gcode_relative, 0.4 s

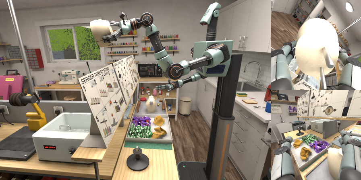R 391 -190 261, 64 77 0, 77 -64 0, 126, tips 0 -75 146, 12 74 147, -12 74 147. L 743 377 766, 97 10 -21, 22 -72 66, 100, tips 0 61 146, 12 -56 147, -12 -56 147. Base. Camera 475 1219 692, 13 -95 -29, -99 -12 -4

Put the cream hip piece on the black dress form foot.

T1 G91 G1 X0.0 Y0.5 Z0.1
T2 G91 G1 X-38.6 Y86.1 Z-16.3 A-2.5 B5.5 C9.3 S85.7
